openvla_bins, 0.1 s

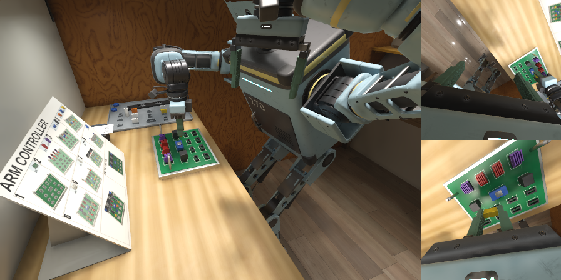R -107 -37 746, 0 84 55, -7 -55 83, 30. L 105 -109 413, 0 84 54, -85 -29 45, 110. Base. Camera 1293, 0 -84 -54

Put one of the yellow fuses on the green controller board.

140 139 124 127 118 121 48 128 128 128 128 128 128 255 128 128 128
